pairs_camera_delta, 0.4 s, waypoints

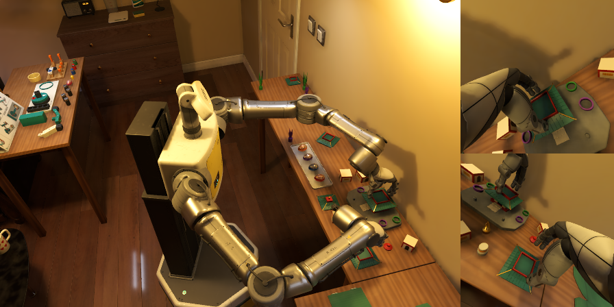R 484 322 1271, 8 73 68, 97 -22 13, 68, tips 12 9 134, 26 93 135, 7 93 136, -11 43 71. L 600 162 1421, 8 74 67, -97 21 -12, 69, tips 12 -8 134, 26 -93 136, 7 -94 135, -11 -44 70. Base. Camera 1995, -8 -73 -68

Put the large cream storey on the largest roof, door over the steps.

R: position x=+0 y=+0 z=+0 rotation rx=-0.1 ry=+0.0 rz=+0.0 grip=+1 thumb thumb_x=+0 thumb_y=+0 thumb_z=+0 index index_x=+0 index_y=-1 index_z=+0 middle middle_x=+0 middle_y=-1 middle_z=+0 ring ring_x=+0 ring_y=+0 ring_z=+0 | L: position x=-4 y=-33 z=-24 rotation rx=-3.4 ry=-7.2 rz=-8.3 grip=+1 thumb thumb_x=+0 thumb_y=+1 thumb_z=+0 index index_x=+0 index_y=+0 index_z=+0 middle middle_x=+0 middle_y=+0 middle_z=+0 ring ring_x=+0 ring_y=+0 ring_z=+2 | base forward=+0 left=+0 turn_left=+0.0
